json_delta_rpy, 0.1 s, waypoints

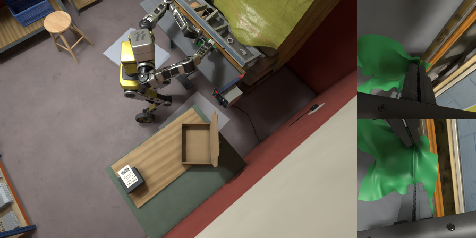R 556 170 794, 31 58 -75, 59 50 63, 2. L 511 241 793, 72 14 -67, 45 64 62, 2. Base. Camera 234 -942 2233, 2 33 -95, 100 -5 0

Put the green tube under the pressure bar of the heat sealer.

{"right": {"position": {"x": 4.5, "y": 2.7, "z": -6.9}, "rotation": {"roll": 0.0, "pitch": -0.1, "yaw": 0.5}}, "left": {"position": {"x": 4.7, "y": 3.2, "z": -4.7}, "rotation": {"roll": -0.4, "pitch": 0.6, "yaw": 0.1}, "grip": 0.05}}
